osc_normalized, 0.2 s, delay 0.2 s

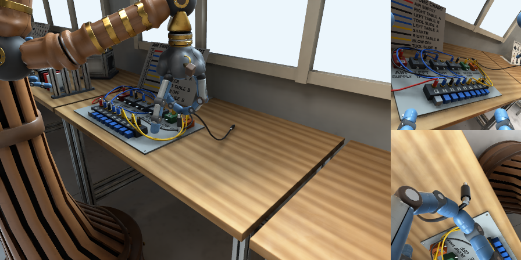R 246 -477 215, 1 -1 -100, -24 97 -1, 0, tips 0 -9 165, 121 0 174, 0 10 166, -121 0 174. L 121 296 245, 84 -55 2, -19 -26 95, 195, tips 0 110 179, 110 0 179, 0 -109 179, -109 0 179. Camera -220 -1006 505, 63 64 -44, 72 -70 0

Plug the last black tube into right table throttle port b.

[0.113, 0.219, -0.007, 0.010, -0.003, -0.127, 1.00, 0.000, 0.000, 0.000, 0.000, 0.000, 0.000, 0.000, 0.000, 0.000, 0.000, 0.000, 0.000, 0.000, 0.000, 0.000, 0.000, 0.000, 0.000, -1.00, 0.000, 0.000, 0.000, 0.000, 0.000, 0.000, 0.000, 0.000, 0.000, 0.000, 0.000, 0.000]
